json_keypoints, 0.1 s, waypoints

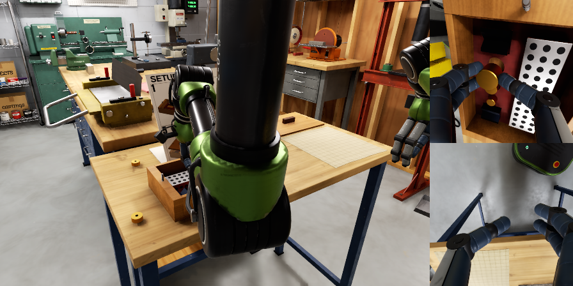R 412 -224 130, 0 0 -100, -50 87 0, 31, tips 0 3 139, 12 51 147, -12 51 147. L 436 299 60, -23 -14 -96, 83 50 -27, 20, tips 0 4 142, 12 -32 148, -12 -34 148. Base. Camera -178 260 427, 91 -2 -41, -2 -100 0
{"right": {"points": [412.0, -223.9, 249.7, 424.9, -246.1, 129.7, 399.4, -201.5, 129.7], "thumb": [0.0, 2.8, 139.5], "index": [11.5, 51.2, 146.6], "middle": [-11.5, 51.3, 146.6]}, "left": {"points": [463.2, 316.1, 175.5, 452.0, 309.1, 54.6, 419.3, 289.5, 65.2], "thumb": [0.0, 3.6, 142.3], "index": [11.5, -32.3, 147.9], "middle": [-11.5, -33.7, 148.2]}, "base": [0.0, 0.0, 0.000]}

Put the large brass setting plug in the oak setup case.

{"right": {"points": [412.7, -225.0, 249.4, 425.0, -246.5, 129.3, 399.7, -202.3, 129.6], "thumb": [0.0, 3.9, 138.0], "index": [11.5, 51.2, 146.7], "middle": [-11.5, 51.9, 146.2]}, "left": {"points": [462.7, 316.3, 161.6, 442.6, 304.5, 43.2, 422.3, 292.3, 50.4], "thumb": [0.0, -17.5, 128.9], "index": [11.5, -13.5, 143.4], "middle": [-11.5, -13.2, 143.6]}, "base": [0.0, -0.4, 0.001]}
